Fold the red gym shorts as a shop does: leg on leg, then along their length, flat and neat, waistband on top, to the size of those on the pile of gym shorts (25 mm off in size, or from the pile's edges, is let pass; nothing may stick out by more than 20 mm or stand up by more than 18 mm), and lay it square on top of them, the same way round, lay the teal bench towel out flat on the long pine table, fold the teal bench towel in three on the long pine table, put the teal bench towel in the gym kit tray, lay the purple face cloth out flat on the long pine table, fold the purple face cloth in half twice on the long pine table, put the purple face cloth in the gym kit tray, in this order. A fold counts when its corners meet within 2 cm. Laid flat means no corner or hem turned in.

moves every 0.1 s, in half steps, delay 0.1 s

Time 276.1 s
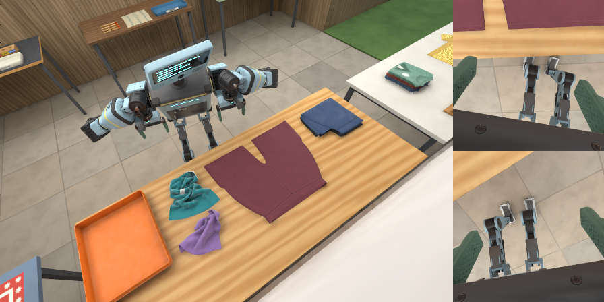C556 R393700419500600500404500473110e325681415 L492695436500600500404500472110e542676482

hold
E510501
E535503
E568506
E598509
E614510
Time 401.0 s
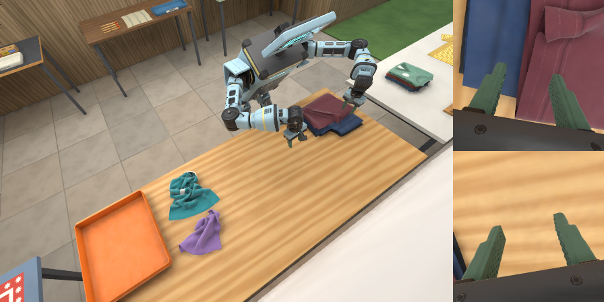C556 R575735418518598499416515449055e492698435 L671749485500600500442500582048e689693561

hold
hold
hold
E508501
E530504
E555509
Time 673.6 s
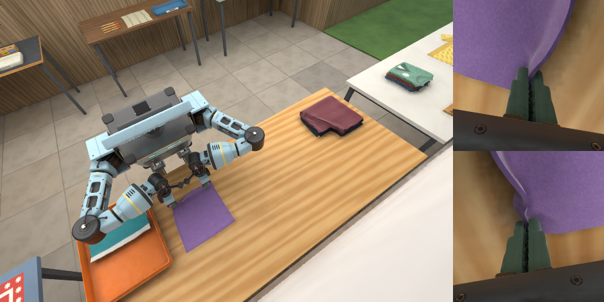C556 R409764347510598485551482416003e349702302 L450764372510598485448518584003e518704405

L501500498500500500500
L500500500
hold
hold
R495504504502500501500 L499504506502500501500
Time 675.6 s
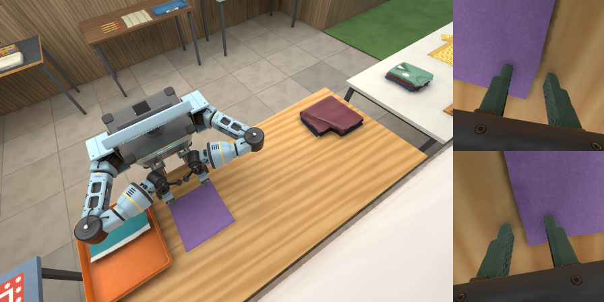C556 R405766353506599490552488415035e349703302 L447766379506599490448511585036e518705405

R494468491505500503500 L508468502505500503500
R493472489505500503500 L511472502505500503500
R494474482505500503500 L518476497505500503500
R495478478505500503500 L522482495505500503500
R496486483 L515490495
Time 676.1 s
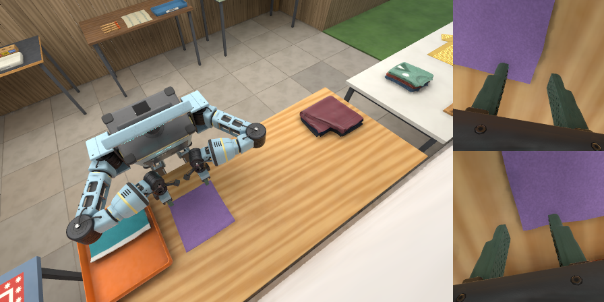C556 R403758350503600495552494415044e343699301 L450758379503600495448506585045e521700410

R499496494500500500504 L504496498500500500504
hold
L500500500500500500497
R500500500
hold
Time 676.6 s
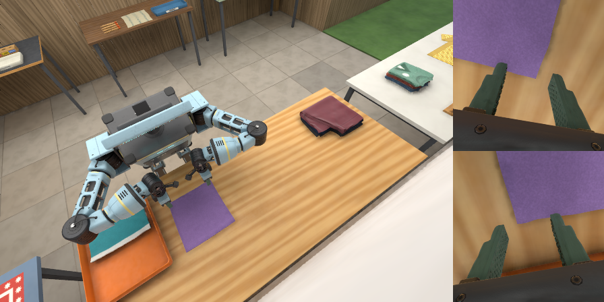C556 R403757348503600496552495415048e342698301 L452757378502600496448505585046e521700411

hold
R512494477502500501503 L514494481
R524488454 L529486461
R535484439502500501496 L535482447502500501500
R538482434 L538482439
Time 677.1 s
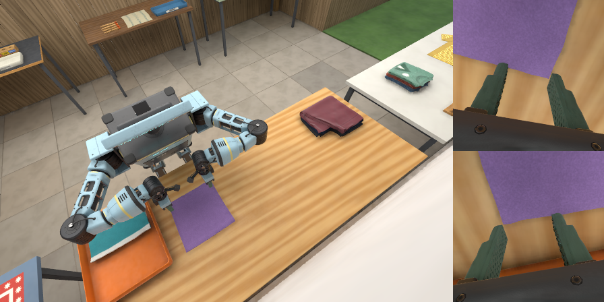C556 R407755340502600497552496415047e341698301 L456755371502600496448504585046e522699412

R539482430e503486499 L544484433502500501500e495486497
R541486426500500500500 L549488429
R542492425502500501500 L551492425502500501500
R544498424 L552496424
R546504422502500501500 L548498422
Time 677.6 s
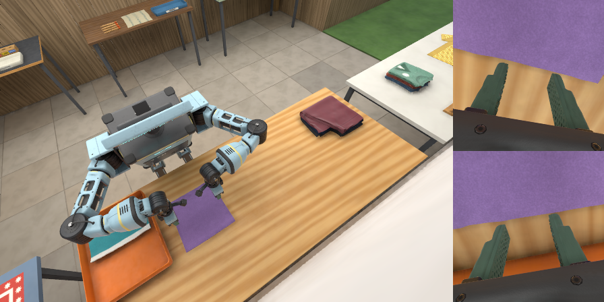C556 R419752320501600498552498415045e343697301 L469752352501600499448502585046e521698410

R543508423e529502502 L544502421500500500500
R541512429e534504502 L541508426502500501500
R540512435500500500500e536504503 L539512433e479502469
R536512445 L538514441500500500500e480500471
R532510452500500500500 L533510450500500500500
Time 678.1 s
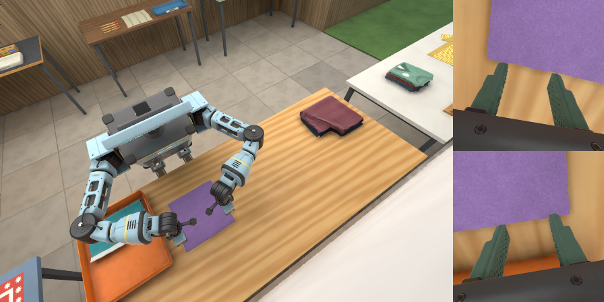C556 R430754302500600500553500415045e352698302 L480753333500600500448500585046e516698402

R518508471 L518510471
hold
hold
hold
hold
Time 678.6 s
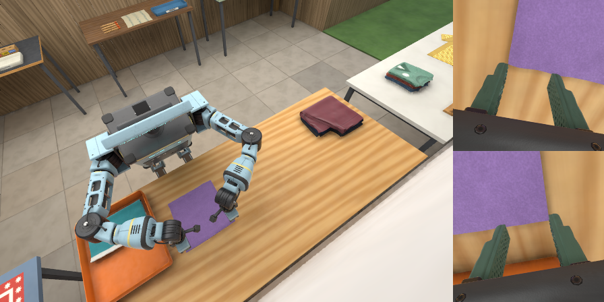C556 R432755298500600500553500415045e354698303 L483755329500600500448500585046e514699400

hold
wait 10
R502506497502500501500 L502508497
R503512495 L501516494502500501500
R502520492 L501522491
R501522491502500501500 L502522489502500501500
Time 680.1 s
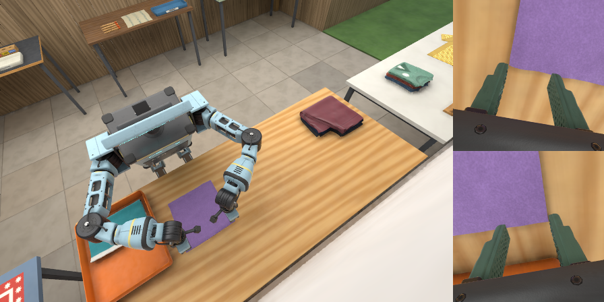C556 R432757298500600501552501415045e355700303 L483757328499600501448499585046e513701399

R501524491 L502524489
R501524491502500501500 L502526489502500501500
R499528494502500501500 L501528494502500501500
R499528494502500501500 L502528497502500501500
R499526497502500501500 L501526498502500501500
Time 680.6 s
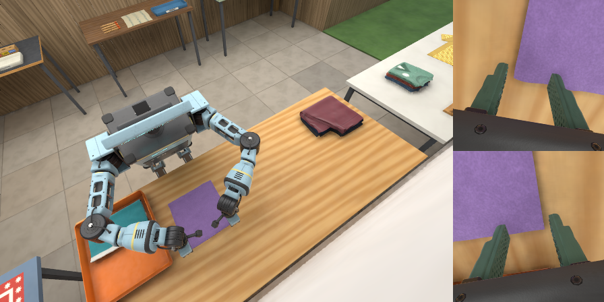C556 R432764295498600502552503415045e356704303 L483764326498600503448497585046e511705397

R501526498502500501500 L498524499502500501500
R503524499 L500524500
R503518499 L500520500
L501512498
R500506500
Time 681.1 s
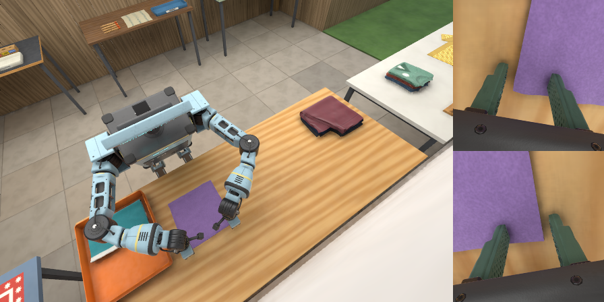C556 R432769295498600503552504415045e357706303 L483769326498600504448496585046e511707396

hold
hold
R499506502500500500495 L499506502500500500494
R497506505500500500489 L500506504500500500489
R497506505 L500506504
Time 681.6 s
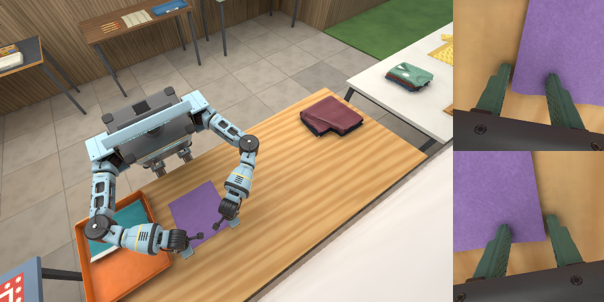C556 R432769296498600504552504415034e357706303 L483769326497600504448495585035e511708396

R499508506500500500492 L500506504498500499490
R499506506 L499506506498500499490
R497506505500500500495 L500506504500500500497
R497506505 L499508506
R497506505500500500495 L498508508501500498493
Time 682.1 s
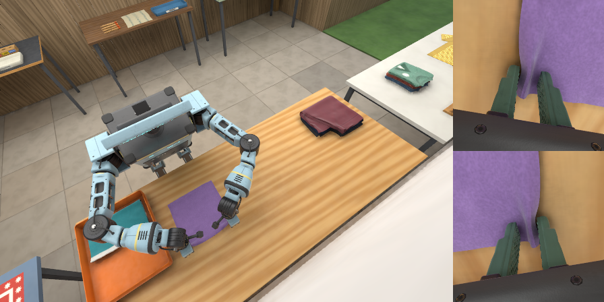C556 R432769297498600504553504415021e356706303 L482769327497600504448495585022e512708397

R496506507 L498508508
R497506505500500500494 L499508506500500500495
R495506504 L499508506e503496502
R495506504499502502496e498498499 L499508506500500500497
R495506504e498494499 L496508507
